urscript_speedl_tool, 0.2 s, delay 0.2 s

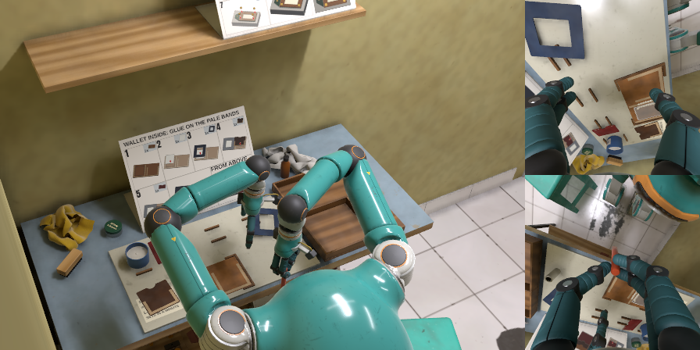R 118 1371 1099, 0 100 0, -59 0 -81, 2, tips 0 -10 145, 12 9 146, -12 11 146. L 13 1398 1271, -8 100 -1, 5 0 -100, 108, tips 0 63 146, 12 -62 147, -12 -62 147. Base. Camera 1524, 3 68 73, 100 -4 0

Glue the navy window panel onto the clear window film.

speedl(in_tool([0.000, 0.000, 0.000, 0.00, 0.00, 0.00]), a=5) # right
rq_move(255) # right
set_thumb([0.000, 0.000, 0.000]) # right
set_index([0.000, 0.000, 0.000]) # right
set_middle([0.000, 0.000, 0.000]) # right
speedl(in_tool([0.139, -0.190, 0.093, 0.00, -0.09, -0.01]), a=5) # left
rq_move(38) # left
set_thumb([0.000, 0.000, 0.000]) # left
set_index([0.000, 0.000, 0.000]) # left
set_middle([0.000, 0.000, 0.000]) # left
set_base([0.000, 0.000, 0.00])
